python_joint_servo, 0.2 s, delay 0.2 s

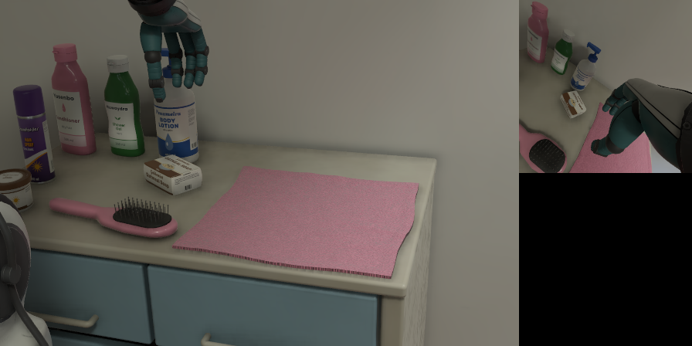R joints -4 5 -3 124 -3 14 4, 779 -73 1042, 0 0 -100, 100 0 0, 56, tips 15 12 124, 21 81 126, 4 83 125, -12 84 122. Camera -104 -496 1305, 88 29 -38, 30 -95 -4
arm.servo_j([-0.076, 0.091, -0.047, 2.167, -0.051, 0.242, 0.077])
arm.gripper.move(0.056)
arm.move_thumb(0.015, 0.012, 0.124)
arm.move_index(0.021, 0.081, 0.126)
arm.move_middle(0.004, 0.083, 0.125)
arm.move_ring(-0.012, 0.084, 0.122)

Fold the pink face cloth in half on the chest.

arm.servo_j([0.319, 0.255, 0.178, 2.073, 0.286, 0.186, -0.425])
arm.gripper.move(0.037)
arm.move_thumb(0.015, 0.021, 0.124)
arm.move_index(0.021, 0.071, 0.126)
arm.move_middle(0.004, 0.072, 0.125)
arm.move_ring(-0.012, 0.072, 0.122)
